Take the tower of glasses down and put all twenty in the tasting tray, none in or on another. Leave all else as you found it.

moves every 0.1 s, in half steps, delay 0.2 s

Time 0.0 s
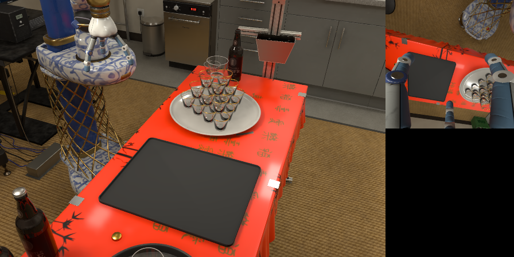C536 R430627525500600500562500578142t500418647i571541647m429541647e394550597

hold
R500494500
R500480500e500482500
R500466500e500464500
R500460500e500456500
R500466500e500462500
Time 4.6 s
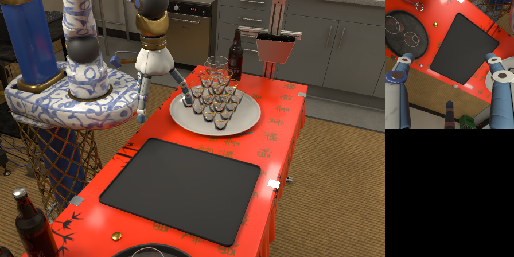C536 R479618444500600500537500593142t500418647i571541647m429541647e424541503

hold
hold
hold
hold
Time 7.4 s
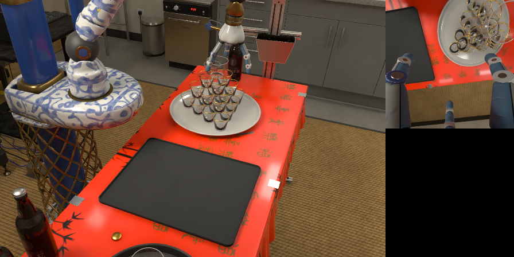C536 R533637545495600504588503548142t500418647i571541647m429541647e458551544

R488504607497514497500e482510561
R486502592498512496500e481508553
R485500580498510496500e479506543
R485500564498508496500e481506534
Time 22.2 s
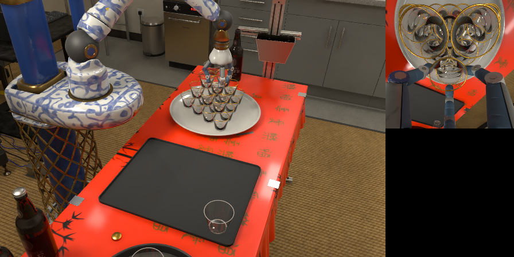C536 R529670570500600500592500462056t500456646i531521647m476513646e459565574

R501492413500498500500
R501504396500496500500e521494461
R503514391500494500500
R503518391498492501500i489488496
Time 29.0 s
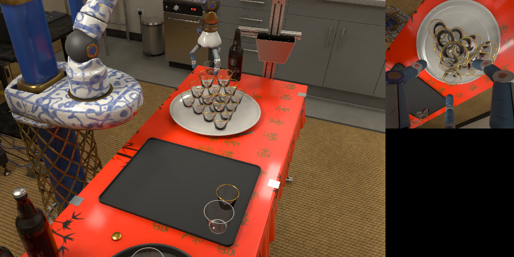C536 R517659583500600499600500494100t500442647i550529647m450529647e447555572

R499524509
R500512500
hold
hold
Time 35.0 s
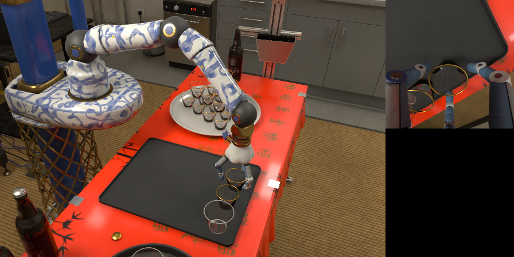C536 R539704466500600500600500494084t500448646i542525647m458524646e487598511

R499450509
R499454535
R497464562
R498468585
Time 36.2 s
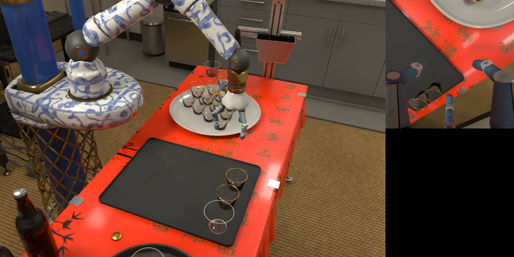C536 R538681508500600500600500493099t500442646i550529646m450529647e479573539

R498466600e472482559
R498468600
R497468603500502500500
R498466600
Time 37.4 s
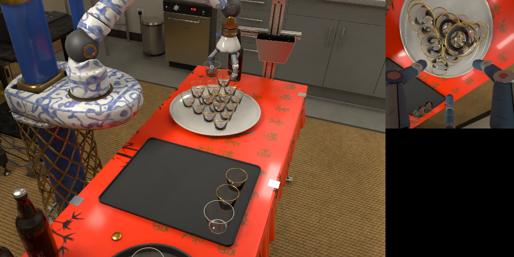C536 R536660576500600500599500488099t500442646i550529646m450529647e461565571

R499526550500500500500
R499528524
R501522508
R500512500
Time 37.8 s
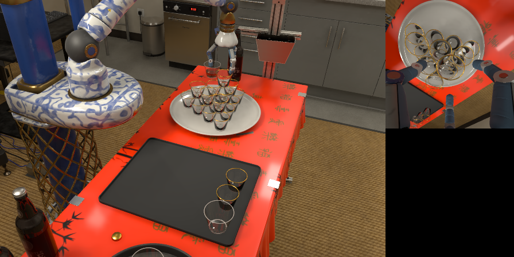C536 R535663591500600500599500487099t500442646i550529646m450529647e460569577

hold
hold
hold
R499516498t500507500i495497500m505498500
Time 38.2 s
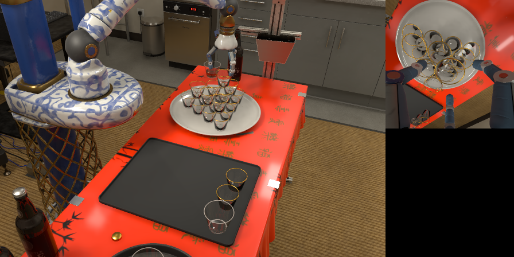C536 R535665591500600500599500487099t500442646i550529646m450529647e461571578

R499530498t500513500i490494500m509495500
R500534500t500512500i489494500m510494500
R499530498t500509500i489494500m510494500
R499520498t500511500i490494500m510494500
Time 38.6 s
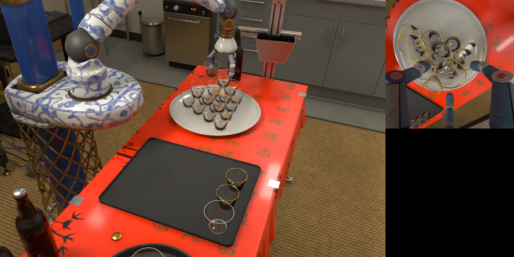C536 R535669591500600500599500487083t500452646i544525646m456526647e462572578

R499510498t500511500i490494500m510494500
Rt500512500i490494500m511494500
Rt500501499i498499499m502499499
Rt500504499i494496498m506496498
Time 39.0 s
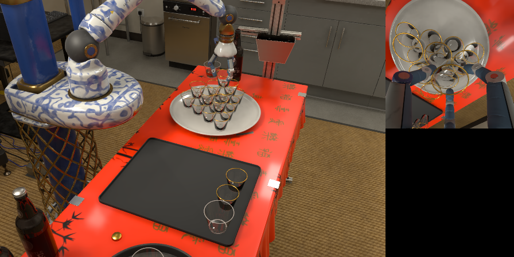C536 R535673591500600500599500487061t500463647i534519647m466520647e463574579

Rt500507497i489494496m511493496
Rt500509498i488493497m512493497
Ri489494497m511494497
R500498500
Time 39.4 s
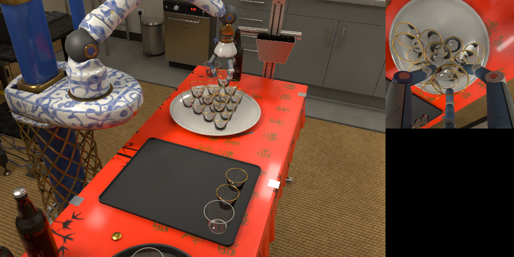C536 R535673591500600500599500487060t500463646i533519646m466519646e463574579

R500486500
R500470496
R503462475
R505462448
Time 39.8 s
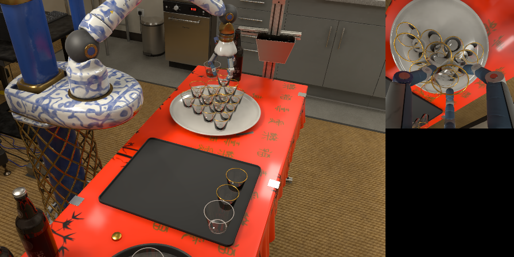C536 R535671591500600500599500487059t500463646i533519646m467519646e463573579

R507478422
R508496404e512486467
R511510396e518494465
R511518396e523498462
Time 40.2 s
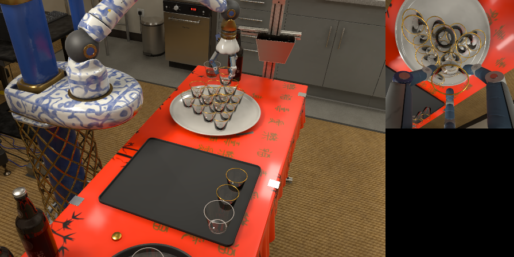C536 R536665580500600500599500487059t500463646i533519646m467519646e462568573

R511520396e526502459
R509524397e528506458
R511524396e529508456
R511524394e530512453
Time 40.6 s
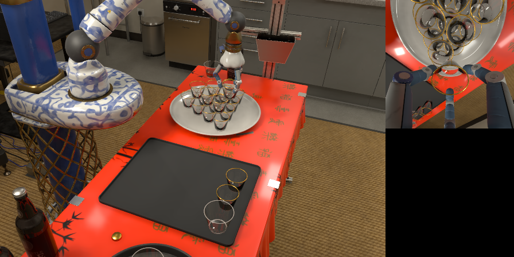C536 R539669555500600500599500487059t500463646i533519646m467519646e467567565

R509524397e530514451
R509524397e530518451
R511524396
R512524398
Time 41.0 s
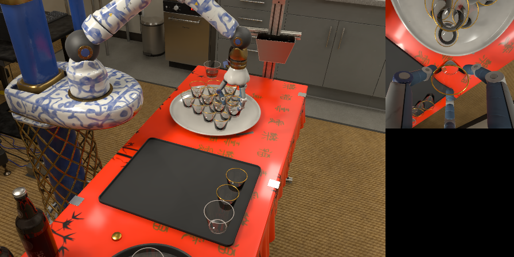C536 R541674532500600500599500487059t500463646i533519646m467519646e474570554

R509526397
R510528399
R510536403
R509548406
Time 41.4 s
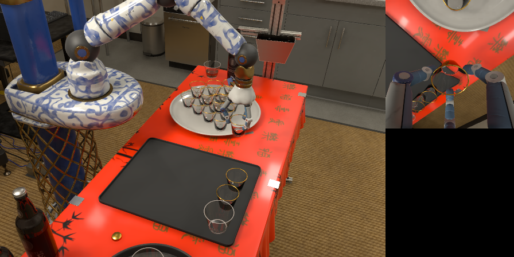C536 R544680509500600500599500487059t500463646i533519646m467519646e480575542

R507562417
R508572434
R506570456e519558468
R502562480e514548488
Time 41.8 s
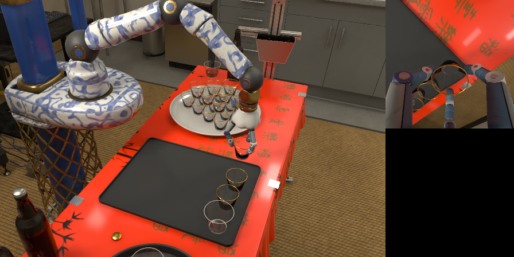C536 R546692490499600501599501487059t500463646i532519646m467519646e486586528

R500544496
R500526500i490493498m510493498
R500512500
hold
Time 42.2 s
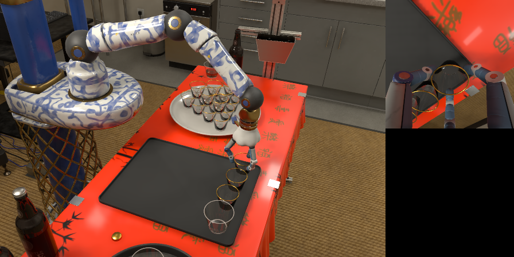C536 R547704485500600500599500487059t500463646i532519646m467519646e490597523

hold
Rt500504499i495497499m505497499
R498504501t500501500i499500500m501500500
Rt500499500i501501500m499501500
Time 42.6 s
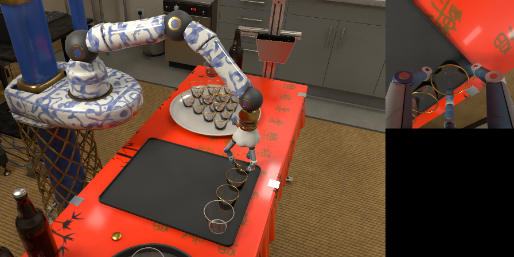C536 R547704485500600500599500487059t500463646i533518646m467519646e490597523

Rt500498500i501501500m499501500
Rt500498500i501501500m498501500
Rt500497500i502501500m498501500
Rt500492500i507504500m493504500
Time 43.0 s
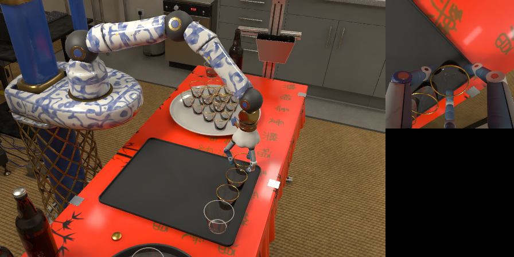C536 R546705485500600500599500487063t500461647i534519646m465520646e490597523

R501496502t500487500i511507500m489506500
R500486500t500484500i514508500m486508500
R498470501i510506500m491505500
R497450508m495503500
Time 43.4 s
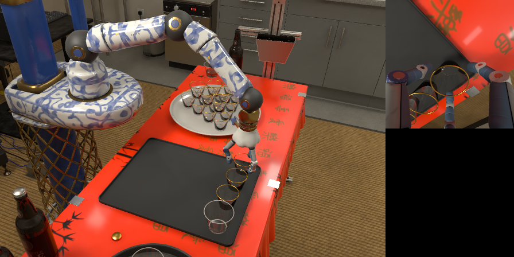C536 R547704486500600500599500487083t500450647i542524646m457525647e490597523

R496434521
R490434549500504500500
R484442576501506502500
R480454593501510502500
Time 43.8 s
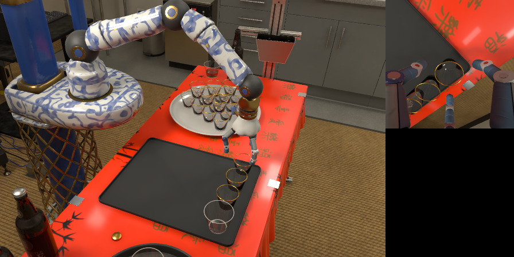C536 R546693489501600500599499486099t500442647i550529646m450529647e487589526

R477466598501512502500
R477472602501512502500e471462572
R477476602501512502500
R476480605501512502500
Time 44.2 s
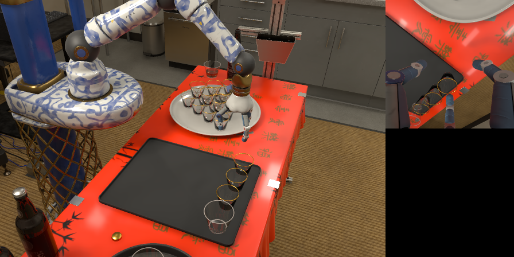C536 R541683509501600500598499479099t500442647i550529646m450529647e482577539

R477480602500512500500
R477480602500512500500
R477482602501512502500
R477486602501512502500e465490558
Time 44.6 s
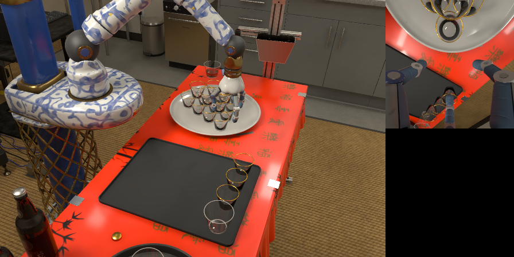C536 R537679529501600500596499471099t500442647i550529646m450529647e474570553

R478492598501510502500e467496557
R483500579501506502500
R487510557
R493518531
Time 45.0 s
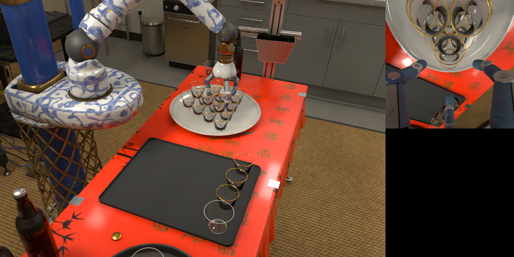C536 R531676554500600500593500462099t500442647i550529646m450529647e466567566

R497518510
R500512500
R500504500
hold
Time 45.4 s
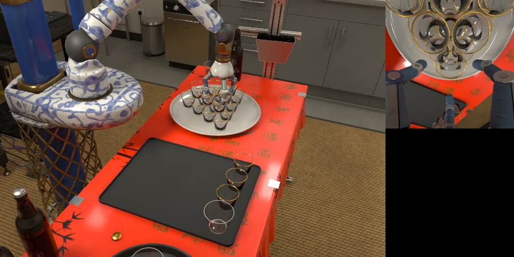C536 R530680559500600500592500462099t500442647i550529646m450529647e465568570

hold
hold
R503514501t500508500i495497500m505497500
R503530503t500513500i490494500m510494500
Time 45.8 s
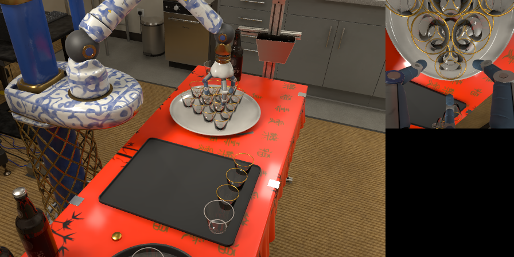C536 R530680559500600500592500462099t500442647i550529646m450529647e465569570

R503534503t500512500i489494500m510494500
R503528501t500508500i489494500m510494500
R500518500t500509500i489494500m510494500
R500510500t500511500i497498500m510494500
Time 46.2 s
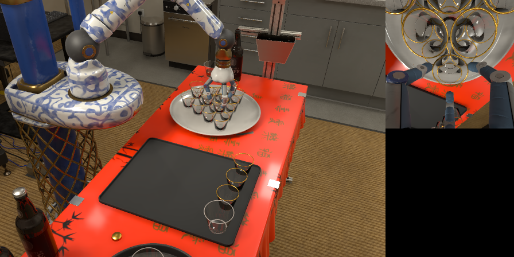C536 R530686560499600500592501462077t500454647i541523646m459523647e468572570

Rt500498500i503501500m511494500
Rm511494500
Rm511494500
Rt500507499i495497499m501499498
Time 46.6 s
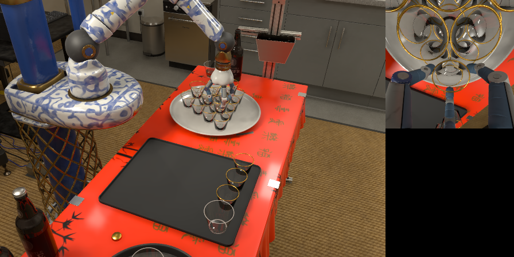C536 R530688560500600500592501462064t500458647i538523647m471517647e469573570

Rt500512498i490494498m503498497
Rt500514498i486492498m506497496
Rt500511498i488491498m508496497
hold
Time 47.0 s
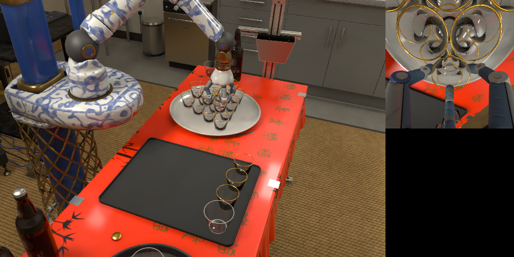C536 R530688560500600500592501462059t500459647i538523646m476514646e469573570

Rt500509498
hold
R500496500
R500484500
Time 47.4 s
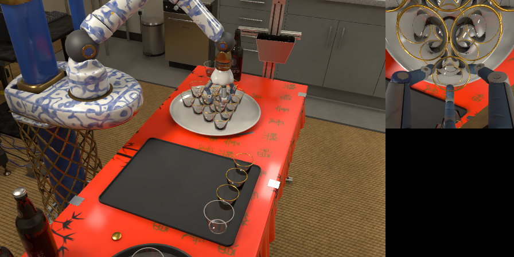C536 R530688560500600500592500462057t500460647i537523646m477514645e469573570

R498466501
R497436499
R498412501
R499396498e461456494
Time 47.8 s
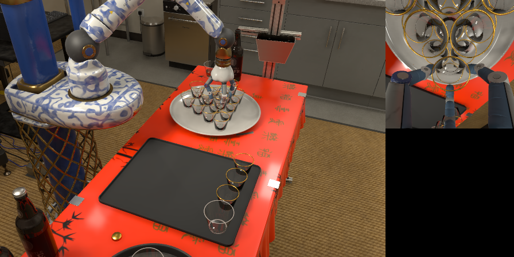C536 R530682560500600500593500462057t500460647i537523646m477514645e467571570

R500390500m507498498
R500390500
R498390496
R497394488
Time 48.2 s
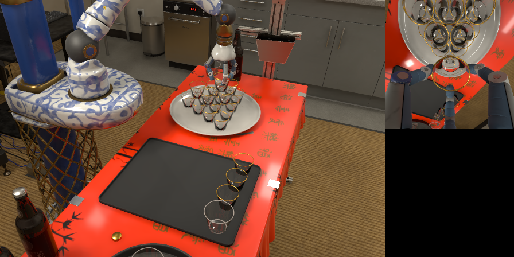C536 R530659560500600501593500462057t500461646i537523646m477514645e459561568

R493402479
R490434461e479478481
R487468443
R482508425
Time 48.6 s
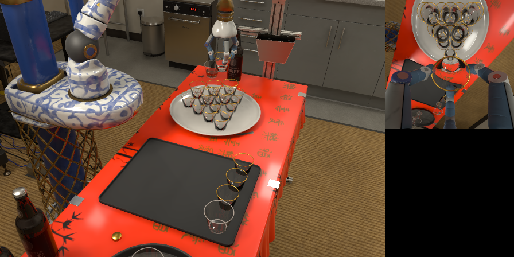C536 R529638556500600500593500462057t500461646i537523646m477514645e452553563

R479536411i488492497
R476546406
R478548403
R478548403e520504475
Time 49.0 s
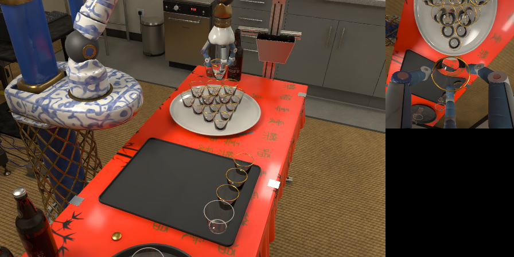C536 R525641539500600501593500462057t500461646i536523646m477514645e451550557

R476548404e522508474
R476548404e526510468
R478548403e529512464
R478548403e531514459
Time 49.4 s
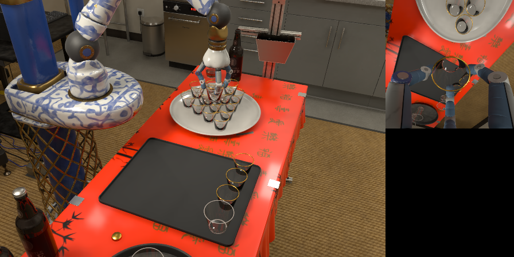C536 R520652518500600501593501462057t500461646i536523646m477514645e455551550

R476548404e532518457
R476546404e532522452
R476548404e533524448
R478548403e533528443
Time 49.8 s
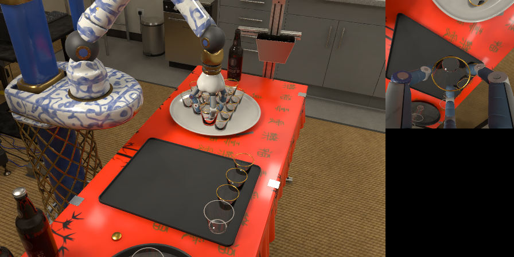C536 R515663496500600501593501462057t500461646i536523646m477514645e462554541

R478548403e531530440
R476548404e527534435
R476548404e522536433
R478546403e519540431
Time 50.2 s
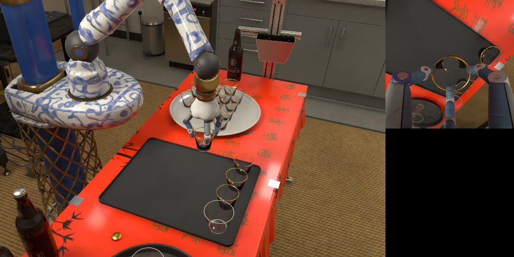C536 R510673475499600501593501462057t500461646i536523646m477514645e470561528

R478548405e516544429
R476550404e513548427
R476550406
R477554408
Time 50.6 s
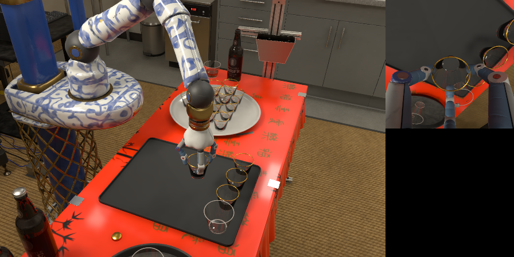C536 R505684454499600501593501462057t500461646i536523646m477514645e475570512

R480558415
R484558435
R491554456
R496540480
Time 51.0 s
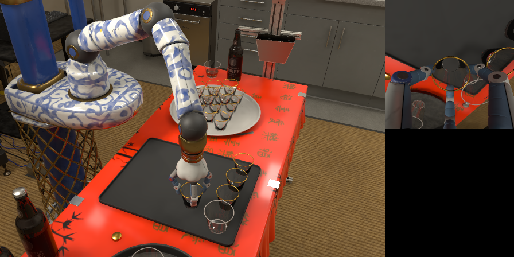C536 R501695437499600501592501462057t500461646i536524646m477514645e476583496

R500526494
R500512500
hold
hold
